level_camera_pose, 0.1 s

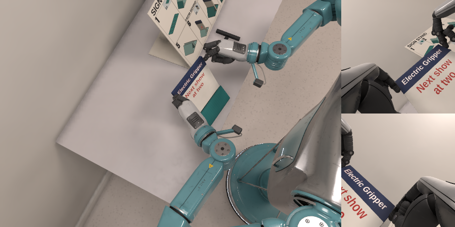R 48 803 469, -76 64 15, -62 -77 16, 0, tips 21 44 80, 19 40 121, 6 44 74. L -30 819 304, -35 79 50, 51 61 -61, 31, tips 15 -15 124, 15 -79 125, 6 -44 74. Base. Camera 973, -7 94 33, 100 8 0
R512701367424564515438423516000t500500500i500500500m500500500 L492705326465579550551561439031t500500500i500500500m500500500 B500500500

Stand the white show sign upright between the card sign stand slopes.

R514699365419555521446417512000t500500501i499502501m500500501 L494704325460572557544570444032i502499501m500501499
